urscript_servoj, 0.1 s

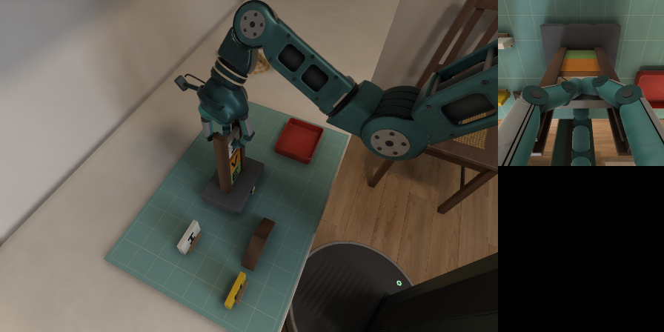R joints -10 23 91 36 -94 122, 510 141 194, 1 0 -100, -23 -97 0, 5, tips 0 -5 152, 6 3 152, -18 10 151. Torso joints 798. Camera 216 394 664, 37 -41 -83, -74 -67 1
servoj([-0.1714, 0.3957, 1.5901, 0.6343, -1.6426, 2.1312])
rq_move(246)
set_thumb([0.000, -0.005, 0.152])
set_index([0.006, 0.003, 0.152])
set_middle([-0.018, 0.010, 0.151])
set_torso([0.798])

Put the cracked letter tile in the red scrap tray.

servoj([-0.1680, 0.4316, 1.6684, 0.6434, -1.7370, 2.1976])
rq_move(203)
set_thumb([0.000, 0.024, 0.132])
set_index([-0.026, -0.015, 0.121])
set_middle([0.014, -0.008, 0.127])
